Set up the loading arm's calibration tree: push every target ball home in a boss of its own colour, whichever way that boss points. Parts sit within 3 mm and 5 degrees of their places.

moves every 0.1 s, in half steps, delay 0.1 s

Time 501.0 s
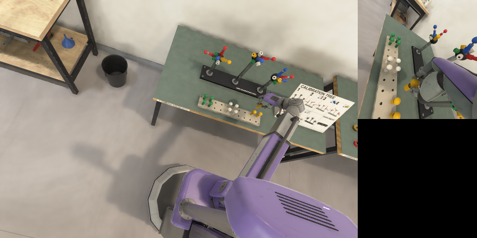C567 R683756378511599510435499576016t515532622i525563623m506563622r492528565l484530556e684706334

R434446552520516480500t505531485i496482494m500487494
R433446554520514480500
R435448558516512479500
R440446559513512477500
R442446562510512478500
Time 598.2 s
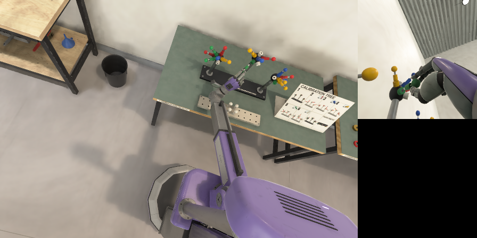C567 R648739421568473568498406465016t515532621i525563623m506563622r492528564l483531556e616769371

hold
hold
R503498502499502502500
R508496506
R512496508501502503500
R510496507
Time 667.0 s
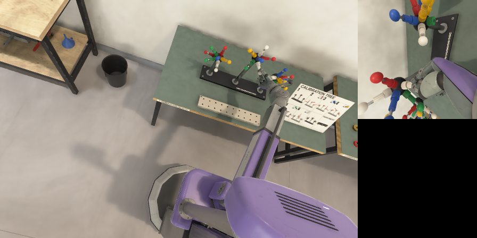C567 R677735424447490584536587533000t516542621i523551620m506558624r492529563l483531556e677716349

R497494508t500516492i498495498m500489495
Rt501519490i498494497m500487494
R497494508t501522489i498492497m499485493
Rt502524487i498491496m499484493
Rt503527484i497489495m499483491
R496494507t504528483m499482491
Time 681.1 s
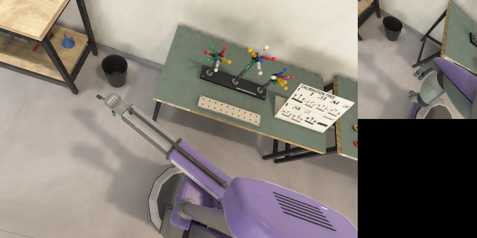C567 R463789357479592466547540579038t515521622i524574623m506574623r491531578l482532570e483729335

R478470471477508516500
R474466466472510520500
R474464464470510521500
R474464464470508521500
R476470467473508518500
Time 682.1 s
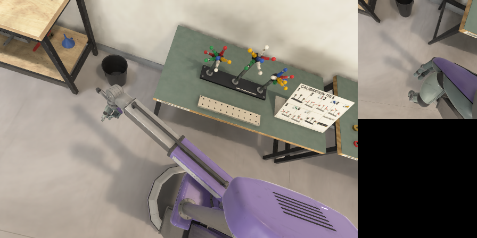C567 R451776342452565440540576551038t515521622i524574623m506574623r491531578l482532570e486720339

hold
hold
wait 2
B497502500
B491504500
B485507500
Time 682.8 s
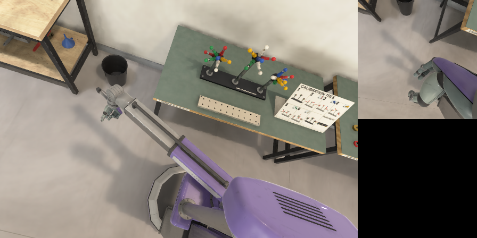C567 R450775342451563440539578549038t515521622i524574623m506574623r491531578l482532570e486720339

B479510500
R501498498 B473513500
B468515500
B463518500
B457520500
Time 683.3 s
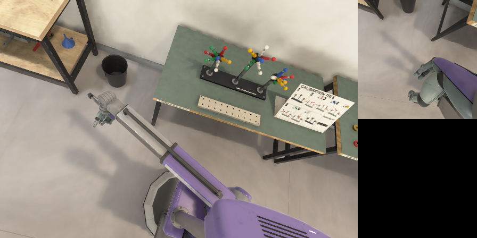C567 R441776332451563440539578549038t515521622i524574623m506574623r491531578l482532570e476720329

B453522500
B448525500
B445526500
B442527500
B439529500
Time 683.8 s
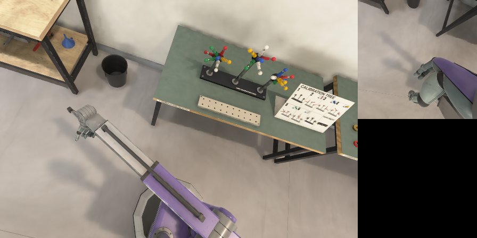C567 R420776311451563440539578549038t515521622i524574623m506574623r491531578l482532570e456720308

B438529500
B436530500
B436531500
B435531500
B437530500
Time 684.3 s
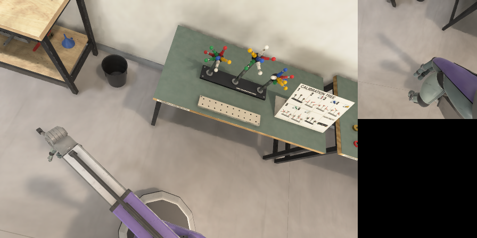C567 R394775283451563440539578549038t515521622i524574623m506574623r491531578l482532570e430720281

B439529500
B440528500
B441528500
B444526500
B448524500
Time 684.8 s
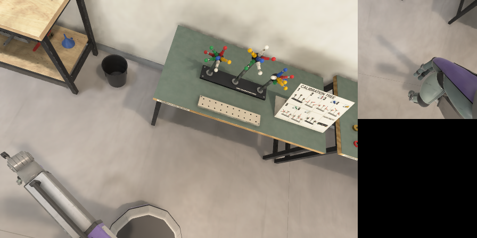C567 R369775257451563440539578549038t515521622i524574623m506574623r491531578l482532570e404720254

B452523500
B457521500
B462518500
B467516500
B472513500
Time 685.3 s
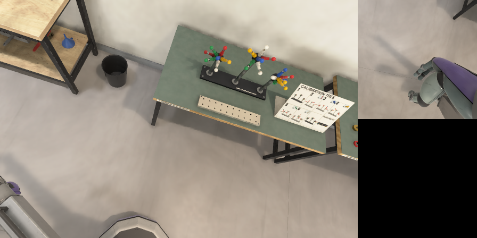C567 R349776237451563440539577549038t515521622i524574623m506574623r491531578l482532570e385720234

B478510500
B484507500
B490505500
hold
hold
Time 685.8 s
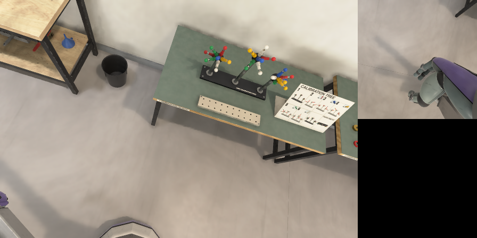C567 R341775228451563440539577550038t515521622i524574623m506574623r491531578l482532570e377720226

hold
hold
R503498499
R510500507500496500500
R520502513502490501500
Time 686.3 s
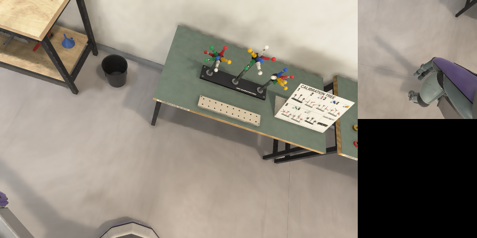C567 R341776228451563440539578549038t515521622i524574623m506574623r491531578l482532570e377720226

R531504523503484499500
R542504530503478499500
R556508539504470498500
R567510547506464499500
R571510549506462499500
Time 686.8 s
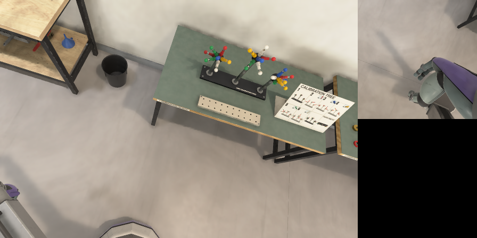C567 R352778236465565433529576558038t515521622i524574623m506574623r491531578l482532570e383721232

R571512552506462499500
R572512550506462499500
R573512548506460499500
R576512545506460499500
R577512543506460499500
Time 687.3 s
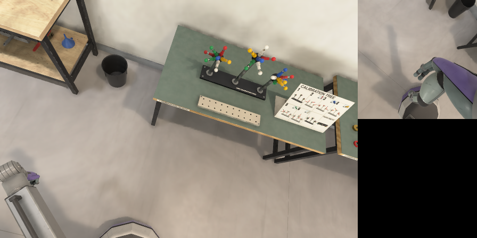C567 R372781249490568428507573568038t515521622i524574623m506574623r491531578l482532570e394724245

R576512538506460499500
R577512536506460499500
R576510533506460499500
R577508532506462499500
R579508528504462501500
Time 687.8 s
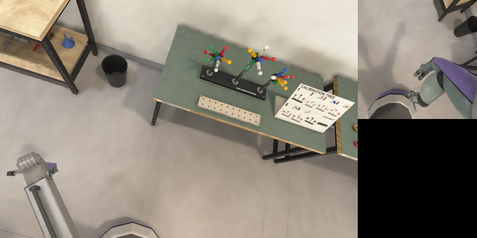C567 R392785259515571432482570569038t515521622i524574623m506574623r491531578l482532570e406726253

R582508525504460501500
R584508522504460501500
R584508517504460501500
R587508517503460502500
R587506514503460502500
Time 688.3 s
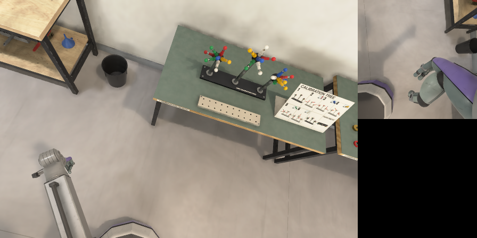C567 R415787266537574444458567561038t515521622i524574623m506574623r491531578l482532570e422728257

R586506511503460502500
R587506510504460501500
R584506510503460499500
R581504508502464501500
R571502509502468501500
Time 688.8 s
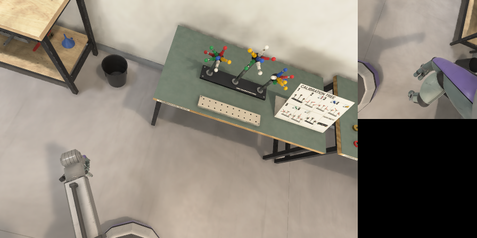C567 R437790269553576462438565544038t515521622i524574623m506574623r491531578l482532570e439730256

R559500505502474501500
R541500503503480499500
R528500502503488499500
R516500501500494500500
hold
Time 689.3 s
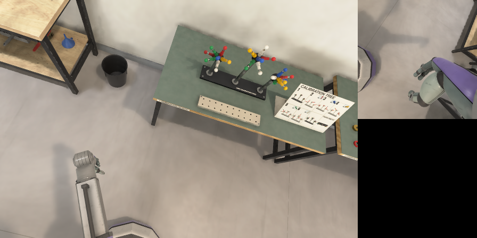C567 R449790271558577473430564533038t515521622i524574623m506574623r491531578l482532570e449730255

R501498498
hold
hold
R507494500502500504500
R516488501504498508500
R528480504506498513500
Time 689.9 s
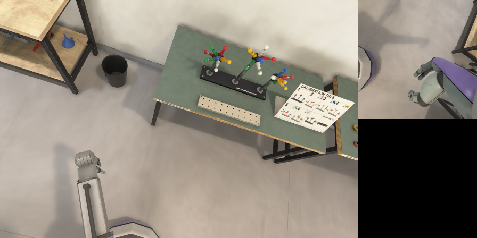C567 R450790272557578474429563532038t515521622i524574623m506574623r491531578l482532570e451730255

R539474506507498519500
R550468511510498525500
R561464514512498529500
R568460514513498530500
R569458515514496533500
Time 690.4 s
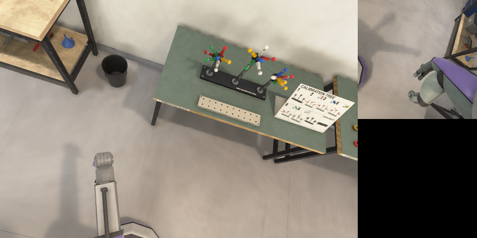C567 R462783275540590482417544535038t515521622i524574623m506574623r491531578l482532570e468724253

R571458516514496533500
R571460516513496535500
R571460516513496535500
R571460516514496533500
R571462516514498533500
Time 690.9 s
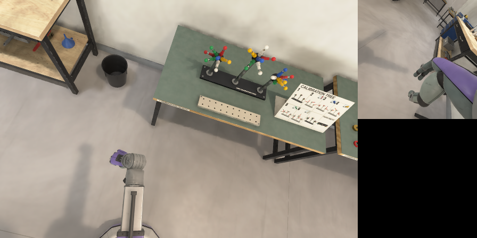C567 R478773280511599495407512535038t515521622i524574623m506574623r491531578l482532570e497718251

R571462516513498535500
R567462515512496532500
R562464515512496529500
R553472511510498525500
R545478508507498522500
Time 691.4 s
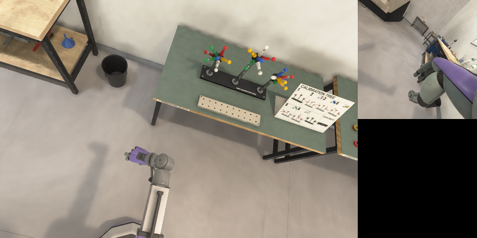C567 R494763285483598507407481532038t515521622i524574623m506574623r491531578l482532570e523717251

R533484505506498516500
R522488503502498511500
R510494499
hold
hold
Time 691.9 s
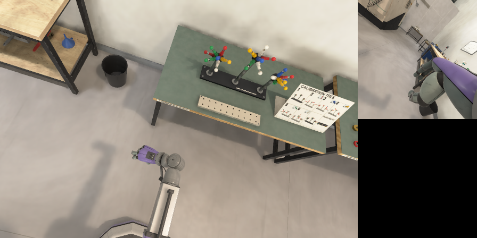C567 R500760286472596509409471530038t515521622i524574623m506574623r491531578l482532570e534719252

R508496498500506500500
R514494500500510500500
R526490500500516500500
R535486501498522499500
R546484504497530498500
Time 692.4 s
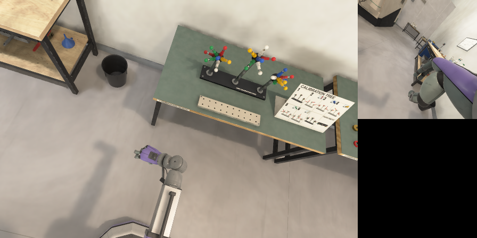C567 R504759286473596511412471538038t515521622i524574623m506574623r491531578l482532570e535718250

R553482504497534498500
R560480504497538498500
R560478504497540498500
R560478504497540498500
R559478505497538498500
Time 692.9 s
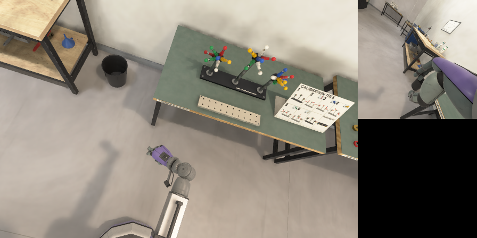C567 R518755288479596515429474565038t515521622i524574623m506574623r491531578l482532570e542713242

R560478506497540498500
R562476505498540496500
R560476504498540496500
R560478504497540498500
R559478505495540497500
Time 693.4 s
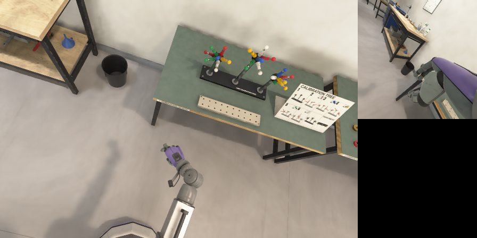C567 R534749290486597518456477587038t515521622i524574623m506574623r491531578l482532570e546708236

R559478505495540497500
R559478505498538496500
R559478505498540496500
R560478504497540498500
R560480504497540498500
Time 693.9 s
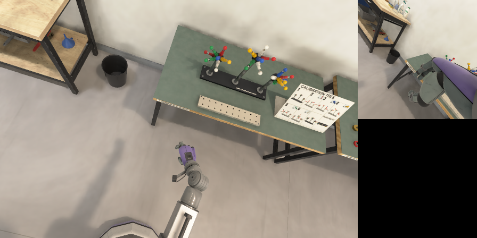C567 R550744292495598518489481598038t515521622i524574623m506574623r491531578l482532570e549702233

R559482501495540497500
R559480498495540497500
R558478495497540498500
R559480494498540499500
R559482491496540499500
